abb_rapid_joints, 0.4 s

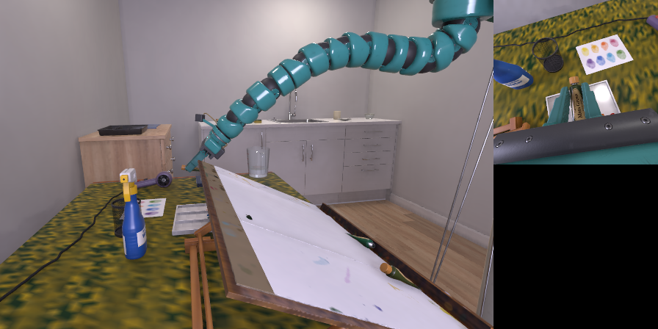R joints 17 33 -6 -11 -25 -4 -155, 927 -310 183, 69 -15 -71, -14 -99 8, 21. Torso joints 742. Camera 936 609 388, -20 -96 -22, -98 21 -1
MoveAbsJ [16.7,32.5,-6.4,-10.6,-25.0,-3.8,-154.6], vmax, fine, tool0;
g_MoveTo 21.2;
Set_torso [741.6];

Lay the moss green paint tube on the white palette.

MoveAbsJ [17.0,32.8,-6.8,-10.8,-25.3,-3.8,-154.0], vmax, fine, tool0;
g_MoveTo 17.5;
Set_torso [695.2];
